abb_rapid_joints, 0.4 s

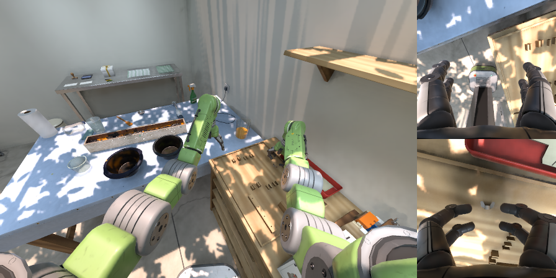R joints 25 42 29 24 141 116 -98, 617 -452 55, 0 0 -100, -83 -55 0, 44, tips 19 -31 131, 18 30 131, -18 30 131, -18 -30 131. L joints -23 67 -12 63 108 161 -139, 636 -38 188, 0 0 -100, 0 -100 0, 126, tips 18 74 147, 18 -74 147, -18 -74 147, -18 74 147. Torso joints 731. Base. Camera 118 -7 733, 73 -4 -69, -6 -100 0
T_ROB_R: MoveAbsJ [25.4,41.9,28.7,24.2,141.4,115.9,-97.7], vmax, fine, tool0;
T_ROB_R: g_MoveTo 44.4;
T_ROB_R: Set_thumb [18.5,-30.6,131.1];
T_ROB_R: Set_index [18.4,29.9,130.6];
T_ROB_R: Set_middle [-18.4,29.8,130.6];
T_ROB_R: Set_ring [-18.4,-29.5,131.0];
T_ROB_L: MoveAbsJ [-23.0,66.7,-12.0,62.8,108.1,161.4,-138.9], vmax, fine, tool0;
T_ROB_L: g_MoveTo 126.1;
T_ROB_L: Set_thumb [18.4,74.0,146.6];
T_ROB_L: Set_index [18.4,-74.1,146.5];
T_ROB_L: Set_middle [-18.4,-74.1,146.5];
T_ROB_L: Set_ring [-18.4,74.1,146.5];
Set_torso [730.9];
Set_base [0.0,0.0,0.0];

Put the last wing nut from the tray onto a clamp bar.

T_ROB_R: MoveAbsJ [25.9,45.1,22.1,24.6,143.5,109.2,-91.6], vmax, fine, tool0;
T_ROB_R: g_MoveTo 45.2;
T_ROB_R: Set_thumb [18.5,-31.2,131.2];
T_ROB_R: Set_index [18.4,30.4,130.8];
T_ROB_R: Set_middle [-18.4,30.3,130.7];
T_ROB_R: Set_ring [-18.4,-30.0,131.2];
T_ROB_L: MoveAbsJ [-23.0,66.6,-12.0,62.9,108.0,161.5,-139.0], vmax, fine, tool0;
